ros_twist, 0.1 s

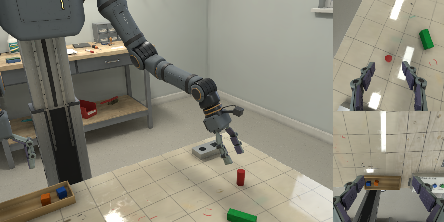R 531 -216 235, 0 0 -100, 0 -100 0, 106. L 593 417 104, 47 17 -86, 34 -94 0, 66. Camera 1194 -165 604, -80 46 -39, 51 86 -4

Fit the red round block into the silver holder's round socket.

right_twist: {linear: {x: 0.000, y: 0.000, z: 0.000}, angular: {x: 0.00, y: 0.00, z: 0.00}}
right_gripper: {position: 0.106}
left_twist: {linear: {x: 0.038, y: 0.013, z: -0.084}, angular: {x: 0.00, y: 0.00, z: 0.00}}
left_gripper: {position: 0.066}
